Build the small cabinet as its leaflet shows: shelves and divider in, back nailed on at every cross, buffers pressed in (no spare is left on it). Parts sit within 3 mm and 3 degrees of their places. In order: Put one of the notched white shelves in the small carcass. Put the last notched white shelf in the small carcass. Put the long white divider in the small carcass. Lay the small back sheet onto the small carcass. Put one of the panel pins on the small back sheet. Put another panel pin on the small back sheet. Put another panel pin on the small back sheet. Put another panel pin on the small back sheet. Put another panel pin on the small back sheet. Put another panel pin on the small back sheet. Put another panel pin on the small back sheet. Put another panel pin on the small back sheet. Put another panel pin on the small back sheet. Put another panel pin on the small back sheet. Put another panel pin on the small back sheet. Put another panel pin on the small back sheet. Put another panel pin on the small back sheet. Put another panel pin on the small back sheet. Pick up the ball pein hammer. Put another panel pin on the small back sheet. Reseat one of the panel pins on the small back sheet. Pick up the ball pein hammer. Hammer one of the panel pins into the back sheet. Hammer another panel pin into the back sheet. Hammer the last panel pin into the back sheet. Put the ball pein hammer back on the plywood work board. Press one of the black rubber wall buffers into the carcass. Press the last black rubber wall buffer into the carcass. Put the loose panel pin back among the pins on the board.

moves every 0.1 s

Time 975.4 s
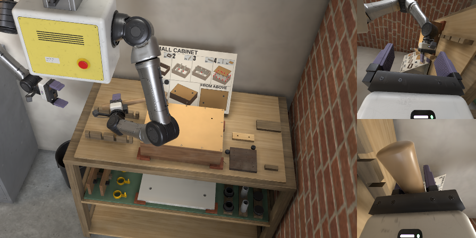C547 R442822585488503599485401501033e498775493 L387801559590501455499600500094e291744603

R511382498527502459500
R538384510528506457500
R536426512519505472500
R515469505508502489500
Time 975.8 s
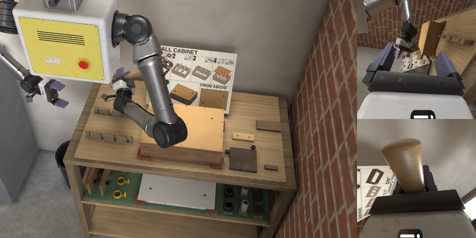C547 R451780586487477596438426474030e504764482 L388801559590501455499600500094e291744603

hold
R499500500500500498500
R500507501498500500500
R495546501488497515500
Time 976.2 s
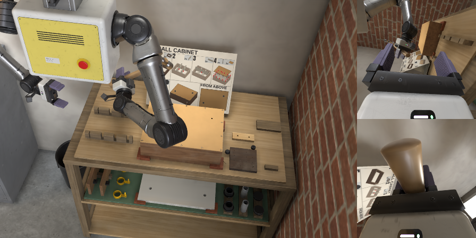C547 R451782586488477597442423474030e505764482 L387801559590501455499600500094e291744603

R485590501477494532500
R478621499470495544500
R476613496471498540500
R476527490491500505500e481509502
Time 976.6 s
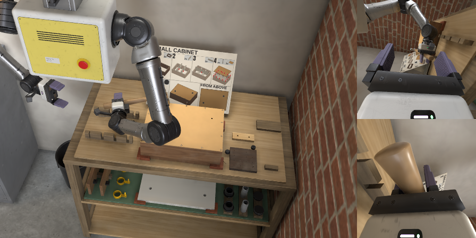C547 R442825586488505599490401503036e499776494 L387801559590501455499600500094e291744603

R481433487514500474500
R515382498527502459500
R547383513528506457500
R543424514519505472500
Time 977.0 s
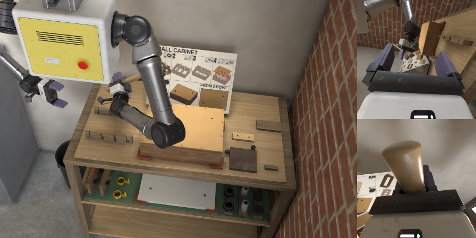C547 R450783586487479597441423475031e503766484 L387801559590501455499600500094e290744603

R518468505508502489500
R501495499502501498500
hold
R500507501498499500500
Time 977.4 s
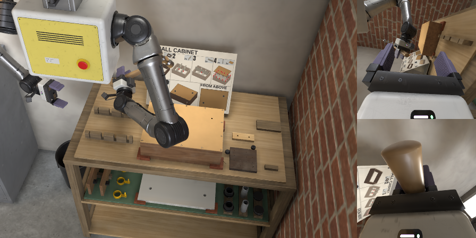C547 R451779586488476596440425473030e506764483 L387801559590501455499600500094e290744603

R492546498488496515500
R481591495477494532500
R474622494469495544500
R475614495471498539500
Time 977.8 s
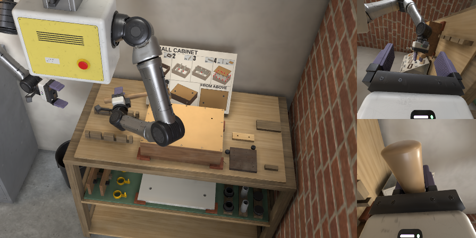C547 R444817585487499599488401498031e503772491 L387801559590501455499600500094e291744603

R477527493492500505500
R482432489514501474500
R515381496526503460500
R549381509528506457500
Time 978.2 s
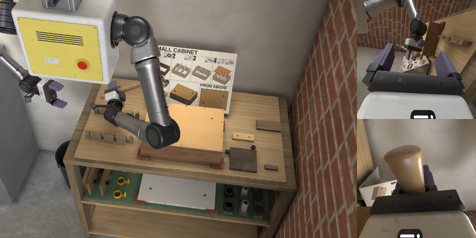C547 R444793583488486598454413482031e499770485 L386801558590501455499600499094e291744603

R546423512519504471500
R519467505509502488500
hold
hold
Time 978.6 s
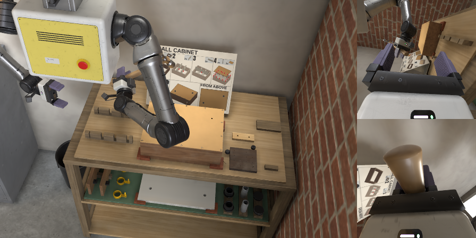C547 R451779585488475596441424473031e507763482 L387801559590501455499600500094e291744603

R491546499488496515500
R480594497476493533500
R472626496469495546500
R473613498471498539500
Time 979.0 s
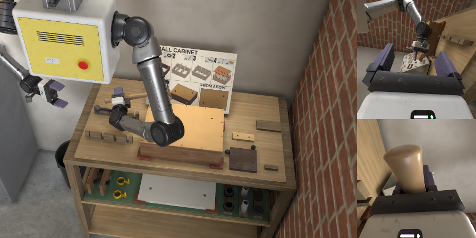C547 R444817584488499599490401497031e502772491 L387801559590501455499600500094e291744603

R475527494491499505500
R481432489513500475500
R514380495526502460500e519467464
R549378508529506457500
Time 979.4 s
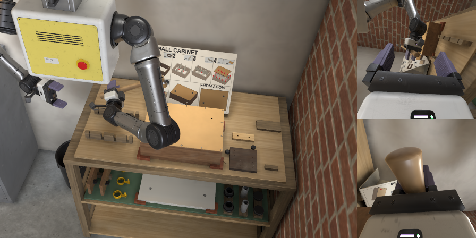C547 R443792583488486598455413481031e499769485 L386801558590501455499600499094e291744603

R547422511519505472500
R521467505508502488500
hold
R498499500
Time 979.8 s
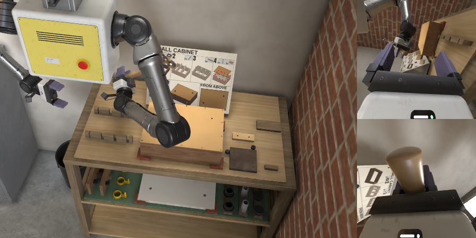C547 R451778584488476596442423473031e507763482 L387801559590501455499600500094e291744603

R499507501498500500500
R489546501488496514500
R476591500477494532500
R471621500470495544500
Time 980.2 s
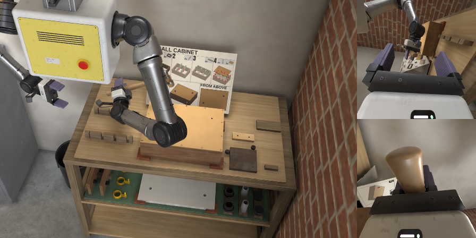C547 R446803585488491599474404488031e504769487 L387801559590501455499600500094e291744603

R474613498471498539500
R477527492492500504500
R482431487513500476500
R516380495526502462500
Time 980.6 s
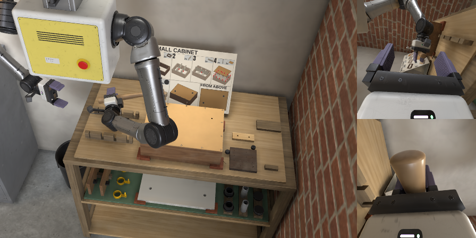C547 R437803582487493599472405490031e496773489 L387801559589501455499600500094e291744603

R552381509528505459500
R549423512519505472500
R521467505509503489500
hold
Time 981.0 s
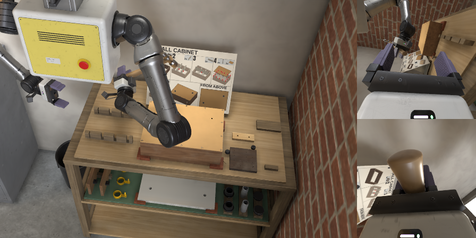C547 R452778585488476596444422473031e507763482 L387801559590501455499600500094e291744603

hold
R491546500488496514500
R479594498476493532500
R470627497469495546500
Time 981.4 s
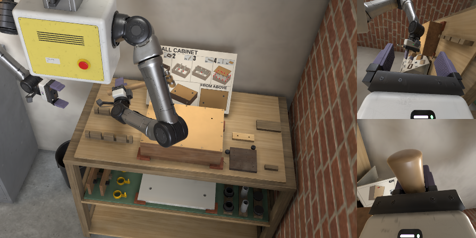C547 R446802584487491599476404488031e505768487 L387801559590501455499600500094e291744603

R470614498470498539500
R473529492491500505500e477510503
R480434486514500475500
R516381495527503460500
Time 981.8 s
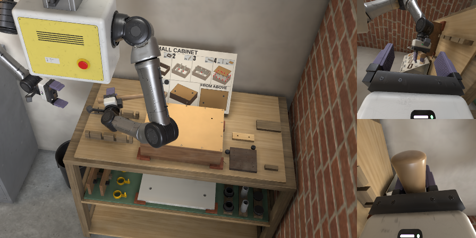C547 R436804581487493599473404490031e497773489 L387801559589501455499600500094e291744603

R554380511528506458500
R551422514518505472500
R522467506508502488500
hold
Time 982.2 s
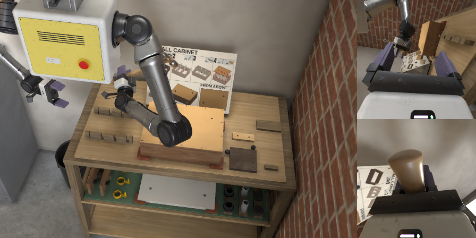C547 R452777585487477596444421474031e508763482 L388801559589501455499600500094e291744603

R498498499
hold
R500506501498499500500
R489545501488496516500
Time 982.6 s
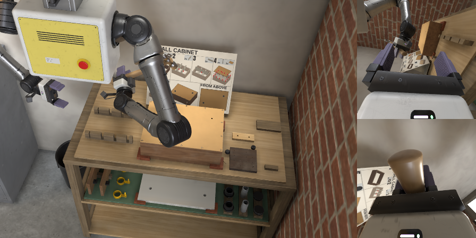C547 R451779585488477597448418474031e508763483 L387801559590501455499600500094e291744603

R477589502477494534500
R470619500469495545500
R470611496471498539500
R471526490492500504500
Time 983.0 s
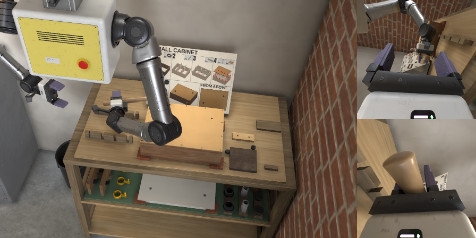C547 R440821585487505599498400505037e500775494 L388801559590501455499600500094e290744603

R477433486514500475500
R517382497527503460500
R559380513529506457500
R556422516519505471500
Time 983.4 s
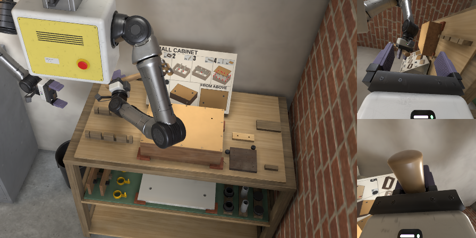C547 R450779586487479597449418475031e504766483 L387801559590501455499600500094e290744603

R524466507509502488500
R501494499
R498498499501501499500
hold
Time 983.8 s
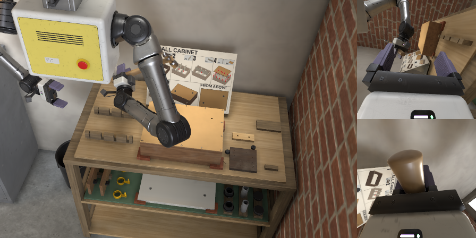C547 R452776586488475596447420473031e508763483 L387801559590501455499600500094e290744603

R502499501
R498507500498499500500
R488546499488497515500
R477590498477494532500
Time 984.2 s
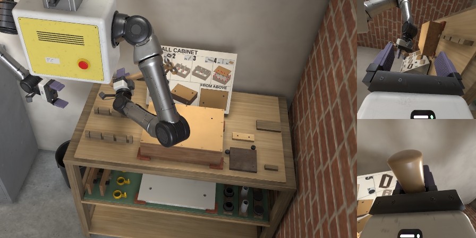C547 R449788586489483598462409480031e507765484 L388801559590501455499600500094e291744603

R470622498470495544500
R469614498471498539500
R469528491491500505500
R476432484514500475500e490485472
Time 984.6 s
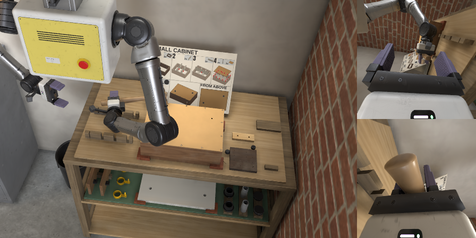C547 R437814584488501599490400500031e497776493 L387800560590501455499600500094e291744603

R518381494527502460500
R561381512528505459500
R557423515519505473500
R524467506509502489500
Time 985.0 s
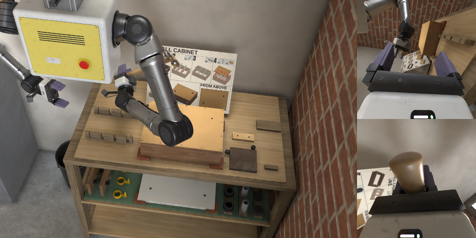C547 R453776586487477596448419474031e509763483 L389801559590500455499600500094e290744603

hold
hold
R491544500488497514500
R479591498476494532500
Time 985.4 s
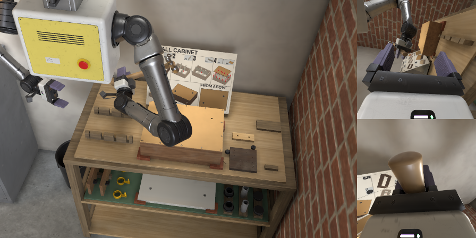C547 R450787586488483598464409480031e508765485 L388801559590501455499600500094e290744603

R466623496469495546500
R463610497471498539500
R464527491491500505500
R472443485511501476500
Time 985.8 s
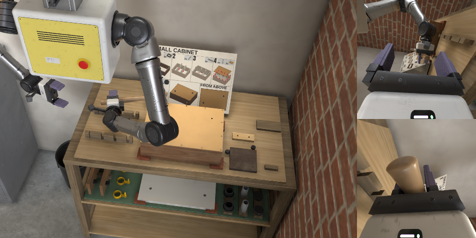C547 R436813584488501599493400500031e497776493 L387801559590501455499600500094e291744603

R515432504512507464500
R566467533503516461500
R596494552496522464500e485495489
R592497549494522467500
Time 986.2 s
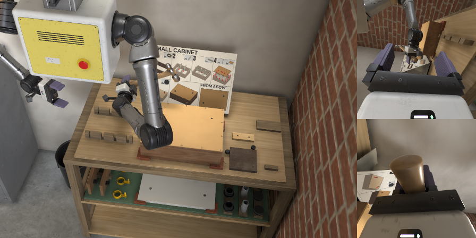C547 R461800597508500600445416504031e492770483 L388801559590501455499600500094e291744603

R559498529496515478500
R525499510498507490500
hold
hold
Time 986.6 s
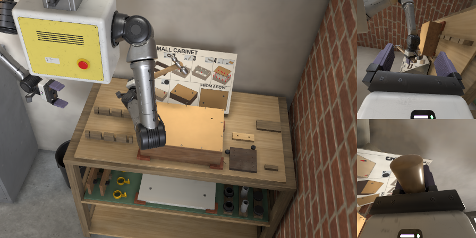C547 R471800601518501598437423512031e487772484 L387801559590501455499600500094e291744603

R497512500503500519500
R494525500507500541500
R493533500509500554500
R494530499507499547500
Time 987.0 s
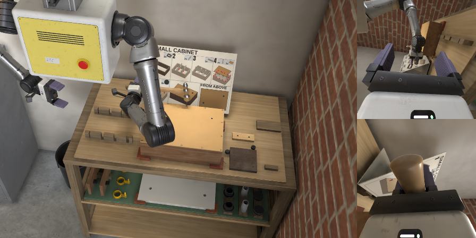C547 R469810601518500598492400501031e494774490 L387801559590501455499600500094e291744603

R494507498500499507500
R495480497493500470500
R506452499491500452500
R519436504491500449500
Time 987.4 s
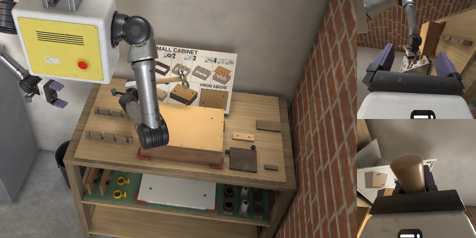C547 R469799601518501598453412510031e490773486 L387801559590501455499600500094e291744603

R519451504494500465500
R509478501498500485500e485494490
hold
hold
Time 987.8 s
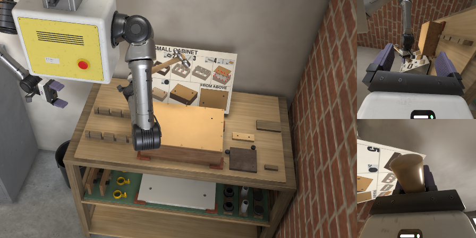C547 R473790602518501598437424512031e483769480 L387801559590501455499600500094e291744603

R495526499503500519500
R488551498506500540500
R486565497509500552500e539519539
R487562499508499548500e535520546
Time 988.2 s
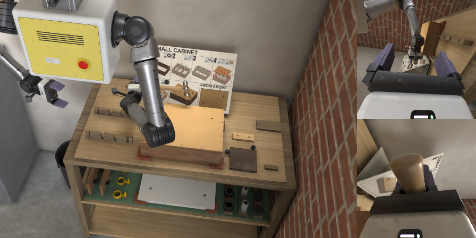C547 R469810601519499598491400501031e494774489 L387801559590501455499600500094e291744603

R488529498502499519500e508510519
R488481498495500482500e465494475
R499433495497502460500e458481454
R525390496510504451500
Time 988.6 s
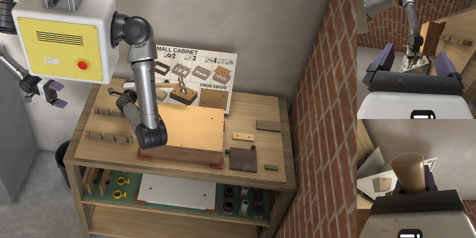C547 R465803600519498598472404503031e488774486 L387801559589501455499600500094e291744603

R540386499516504456500
R528431499512503474500
R507479499
hold
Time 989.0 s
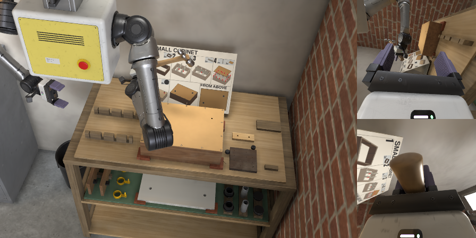C547 R476773599518475595438422491031e493767480 L387801559590501455499600500094e291744603

hold
R494546501493496518500
R485594501487494539500
R477627503484495553500
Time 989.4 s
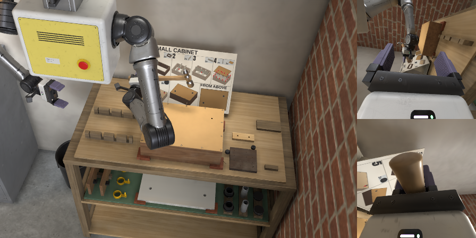C547 R473792600519487597464407494031e494771485 L387801559590501455499600500094e291744603

R476613505484498546500
R474528501493500508500
R476433494505500473500
R511383491513503453500
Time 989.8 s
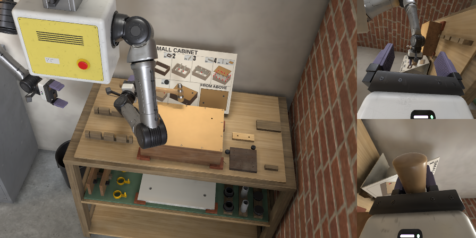C547 R462799600518493598473404498032e488775488 L387801559589501455499600500094e291744603

R549385496513506449500
R546427500509505466500
R519469500504502486500
R500496499
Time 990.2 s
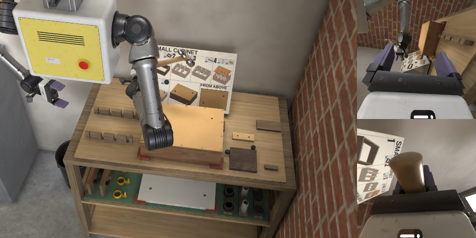C547 R476774599518477596439421492031e493767480 L387801559590501455499600500094e291744603

hold
R500507501498499501500
R494545502493496517500
R484589504488494537500
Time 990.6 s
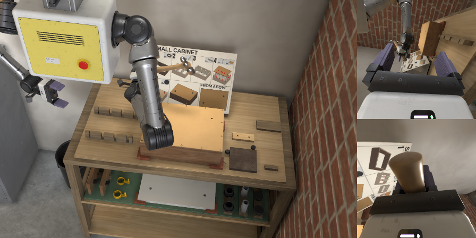C547 R474786599519484597455411493031e493768481 L387801559590501455499600500094e290744603

R477620506485496551500
R474613506484498546500
R471528500493500507500
R475433492505500472500
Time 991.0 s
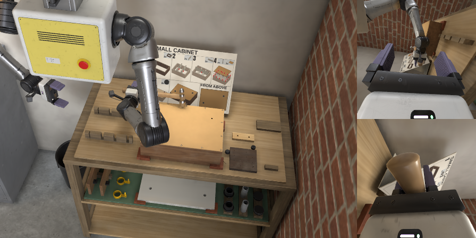C547 R463811601519502598489401504032e489777491 L387801559590501455499600500094e290744603

R512384491514503453500e503474465
R552386496514506449500
R549426501509505466500
R520469500504502486500
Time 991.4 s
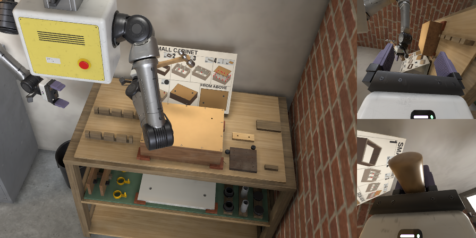C547 R476775599517478596439421493031e493767480 L388801559590500455499600500094e291744603

hold
hold
R493546503494496518500
R484594505488493539500
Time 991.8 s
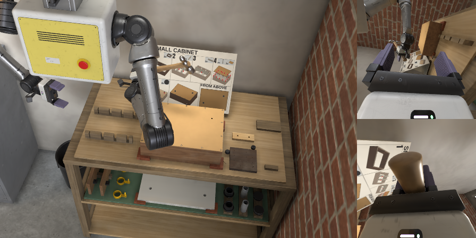C547 R474786599519483597455411493031e494768482 L388801559590501455499600500094e291744603

R475626505484495553500
R472614505484498546500
R470529500493500507500
R476434494505500471500
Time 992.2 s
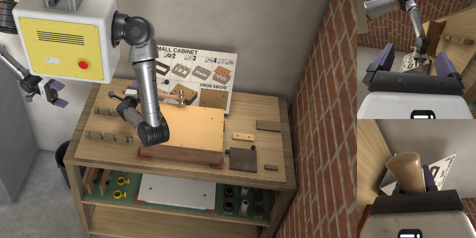C547 R463812601519501598488401503032e489777493 L387801559590501455499600500094e291744603

R514384491513503453500
R555385495513506450500e528469469
R551425498509505466500
R522469499
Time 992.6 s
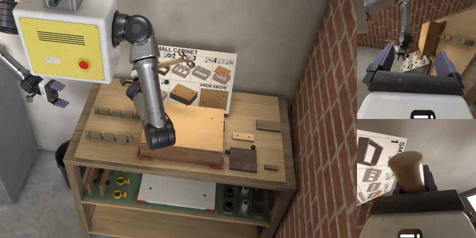C547 R477775599517477596438422492031e495767481 L388801559590500455499600500094e291744603

hold
hold
R493545503493497517500
R484593505487494538500
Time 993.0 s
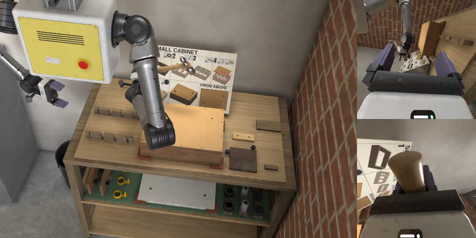C547 R476781599519479596446416493031e495768482 L387801559590501455499600500094e290744603

R473626506485495553500
R470614506485498546500
R469530500493499509500
R473436493504500475500
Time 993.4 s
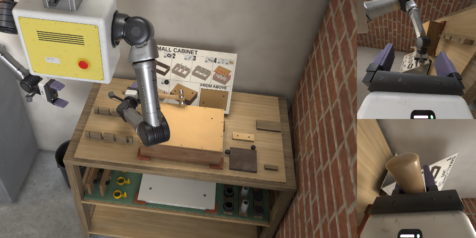C547 R465818602519503598494400504032e490777493 L387801559590501455499600500094e291744603

R511386490512502456500
R554382495514506450500
R555420499510505464500
R525465499
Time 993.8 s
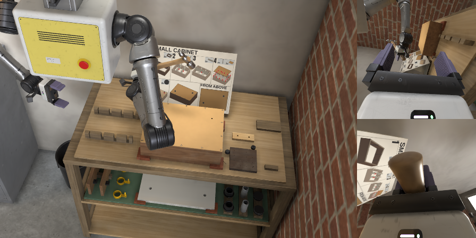C547 R478776599517477596439421492031e494767480 L388801559590500455499600500094e291744603

hold
hold
R493545503493496517500
R484593504487493538500
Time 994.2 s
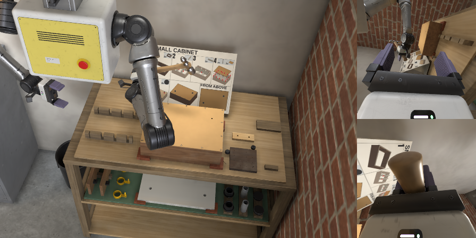C547 R475787599519484597455411494031e494768481 L388801559590501455499600500094e291744603

R473626505485495554500
R469614506484498547500
R468530501493500508500e477512509
R473437494505500473500
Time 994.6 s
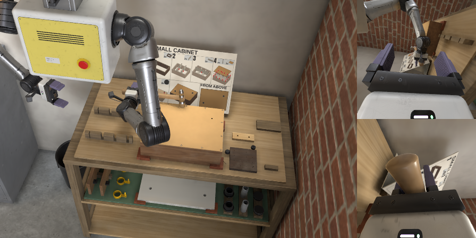C547 R463813601519501598490401503032e490777493 L387801559590501455499600500094e291744603

R511386491512502454500
R554382494513506450500
R554420497510505464500
R525465498
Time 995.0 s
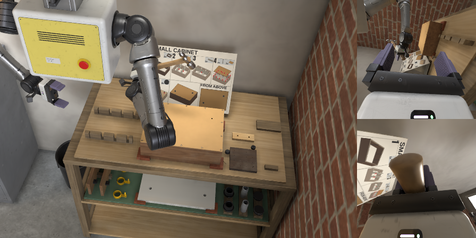C547 R477776598517477596439421492031e495767480 L388801559590500455499600500094e291744603

hold
R498499501
R500504501498500500500
R494541503493497515500
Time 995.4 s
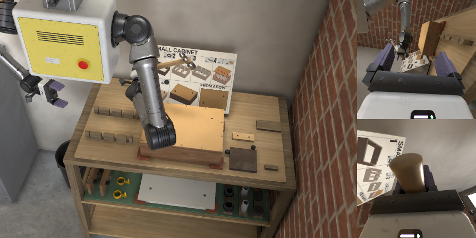C547 R477776598518476595441420491031e496767480 L387801559590501455499600500094e290744603

R482588505488494535500
R474621508485495550500
R472620508484498549500
R471540502492500513500
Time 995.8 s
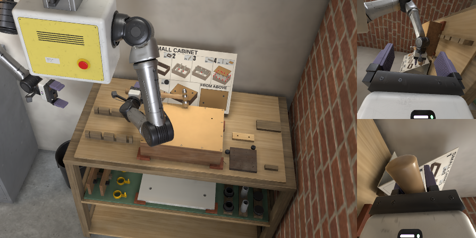C547 R467821602519505598499400506037e493777493 L388801559590501455499600500094e290744603

R472444494504500476500
R505387491512502456500
R550379495514505449500
R554416499510505462500
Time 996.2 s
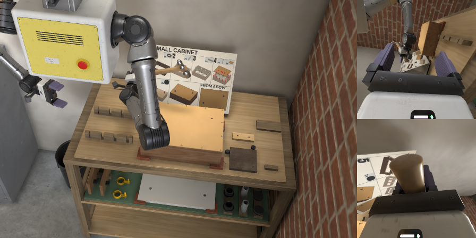C547 R474780599518480596445417494031e491770482 L387801559590501455499600500094e290744603

R527460500
R503492499502501496500
hold
hold
